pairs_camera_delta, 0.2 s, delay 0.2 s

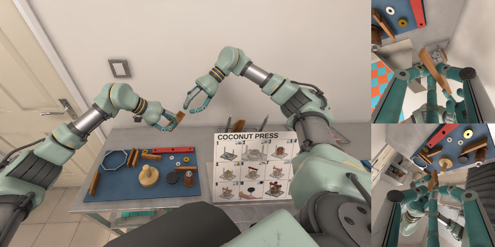R 11 -68 565, -65 71 27, 37 61 -71, 24, tips 0 -20 146, 17 11 146, -18 10 146. L -53 -3 582, 65 35 67, -38 -62 69, 7, tips 0 15 146, 7 -7 143, -6 -7 143. Base. Head -24 41. Camera 632, 0 -75 -67

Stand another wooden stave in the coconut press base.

R: position x=-24 y=+25 z=+7 rotation rx=-2.1 ry=+2.4 rz=+0.0 grip=-1 index index_x=+0 index_y=+0 index_z=+0 middle middle_x=+1 middle_y=+0 middle_z=+0 | L: position x=+0 y=+0 z=+0 grip=-7 thumb thumb_x=+0 thumb_y=-10 thumb_z=-4 index index_x=-4 index_y=+6 index_z=-3 middle middle_x=+4 middle_y=+6 middle_z=-3 | base forward=+0 left=+0 turn_left=+0.0
